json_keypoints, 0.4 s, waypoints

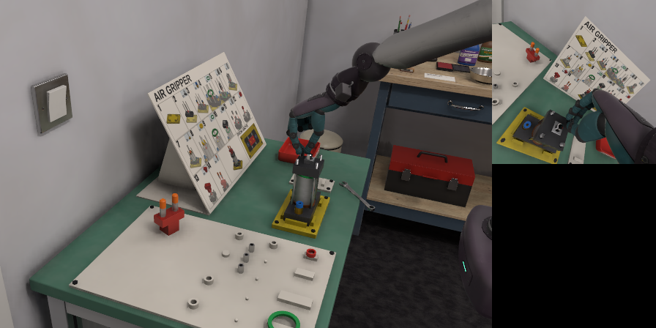R 512 -61 152, -1 0 -100, 100 -7 -1, 0, tips 15 38 124, 24 54 126, 6 53 125, -10 42 56, -22 42 51. Base. Camera 344 881 588, 27 -85 -46, -94 -33 6
{"arm": {"points": [513.3, -61.4, 272.1, 501.7, -60.7, 152.2, 522.0, -62.2, 152.0], "thumb": [15.1, 38.2, 124.0], "index": [24.0, 53.8, 125.8], "middle": [6.2, 53.3, 125.3], "ring": [-10.4, 42.5, 56.2], "little": [-21.9, 41.8, 51.0]}, "base": [0.0, 0.0, 0.000]}

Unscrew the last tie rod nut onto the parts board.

{"arm": {"points": [513.5, -61.4, 272.6, 503.6, -64.8, 152.6, 522.4, -57.9, 152.6], "thumb": [16.7, 46.4, 121.3], "index": [22.6, 47.8, 123.6], "middle": [6.0, 50.9, 124.0], "ring": [-10.6, 42.5, 56.0], "little": [-21.4, 41.5, 50.5]}}
